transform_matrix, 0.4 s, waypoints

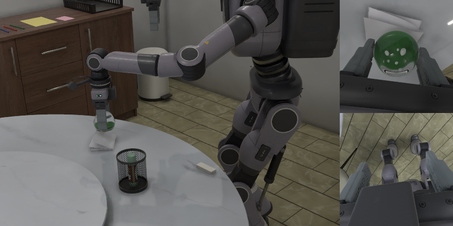R 403 29 307, 0 0 -100, 0 -100 0, 94. L 559 370 76, 0 0 -100, 4 -100 0, 69. Camera 272 1851 762, 4 -91 -41, -100 -3 -4
right matrix: 1.000 0.001 0.000 0.403 0.001 -1.000 0.000 0.029 0.000 0.000 -1.000 0.307; gripper: 0.094
left matrix: 0.999 0.036 -0.003 0.559 0.036 -0.999 0.001 0.370 -0.003 -0.001 -1.000 0.076; gripper: 0.069

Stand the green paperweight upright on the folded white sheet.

right matrix: 1.000 0.001 0.000 0.402 0.001 -1.000 0.000 0.029 0.000 0.000 -1.000 0.307
left matrix: 1.000 0.030 -0.003 0.567 0.030 -1.000 -0.004 0.369 -0.004 0.004 -1.000 0.036; gripper: 0.052
